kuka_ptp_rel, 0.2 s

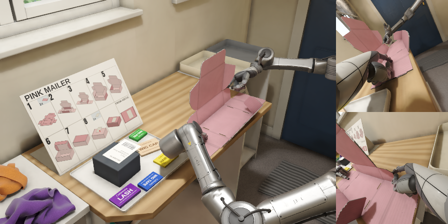R joints 52 67 -51 75 -50 57 -170, 664 -253 840, -32 75 -58, 95 23 -22, 0, tips 27 86 102, 31 119 131, 5 43 70, -11 41 63. L joints 48 56 -33 96 115 -63 -48, 651 185 784, 5 -38 -92, -13 91 -39, 0, tips 27 -85 102, 31 -119 131, 5 -43 69, -10 -40 63. Torso joints 508. Base. Camera 168 1100 1591, 48 -71 -52, -83 -56 0

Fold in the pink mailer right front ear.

R: PTP_REL {A1 0.13, A2 3.13, A3 -0.51, A4 5.15, A5 -2.45, A6 -1.15, A7 3.40}
L: PTP_REL {A1 -0.04, A2 -0.01, A3 0.04, A4 -0.08, A5 0.06, A6 -0.04, A7 -0.10}
